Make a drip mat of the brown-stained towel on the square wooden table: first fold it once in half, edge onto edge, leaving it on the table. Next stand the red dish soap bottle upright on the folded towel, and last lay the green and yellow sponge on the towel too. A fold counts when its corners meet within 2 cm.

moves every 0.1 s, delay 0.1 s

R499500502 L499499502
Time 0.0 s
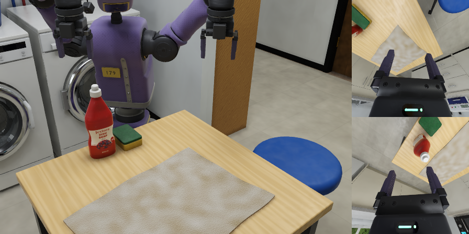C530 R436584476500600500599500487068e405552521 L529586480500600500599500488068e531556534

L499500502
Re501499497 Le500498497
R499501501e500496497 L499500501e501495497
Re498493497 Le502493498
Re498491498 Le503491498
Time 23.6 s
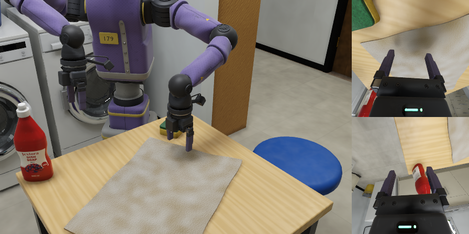C530 R434620474498599484554487417068e392548510 L506649468500600500563500423068e536582511

R515509507503516494500 L517499495500518500500
R514509506502516494500 L517499495500518500500
R514510506502516494500 L516499494500518500500
R515510506503516494500 L516499494499518499500e498497497
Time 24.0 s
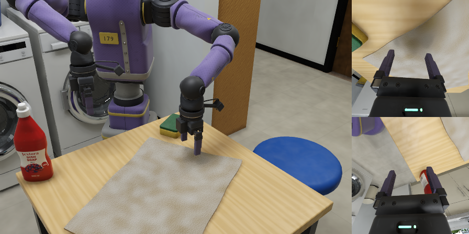C530 R441625476504599488530487406068e396551507 L514649465499600501539501408068e537582512

R515509505503516494500 L516499494499518499500
R515509505503516494500 L517499494500518500500
R515509505503516495500 L516499495500518500500
R515510504502516495500 L516499494499518500500
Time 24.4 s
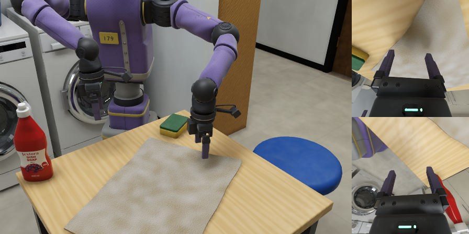C530 R448629478509599491505491401068e400554505 L521649461500600501513501401068e537581512

R517511504502515494500e515508495 L516498494499517500500
R527517504503515494500e524514493 L516498494500517499500
R537523503502515495500 L517499494500518499500
R540526502502514495500 L516499495499518500500
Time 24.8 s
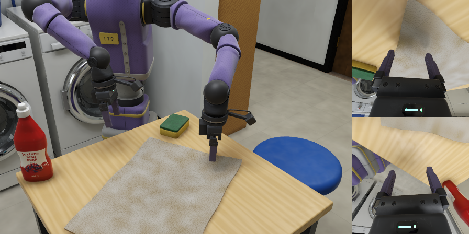C530 R460637478515599493481495402068e410560503 L529649458500600501486501401068e536582511

R538524502502512495500 L514499496499516500500
R530518502501510496500 L511499497500513499500
R520512502500507497500e514525500 L508499498500509499500
R509506501500503498500e506518500 L503498500
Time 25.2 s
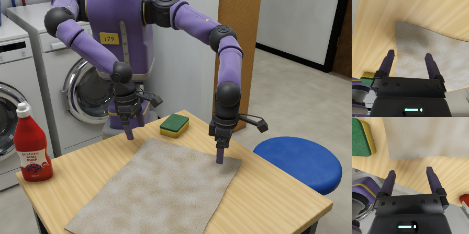C530 R474646479519598493466500406068e420570502 L535649456500600501466500406068e534582510

L499498502500501500500
R499499502
L499499502
hold
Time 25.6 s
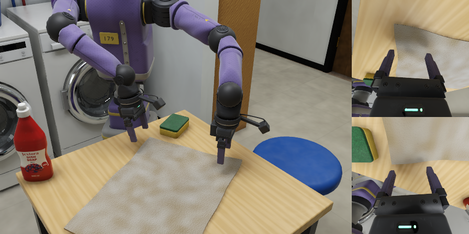C530 R474647479520598493465500406068e421571502 L535649456500600501465500406068e534582509

hold
R499499501
hold
L499498503
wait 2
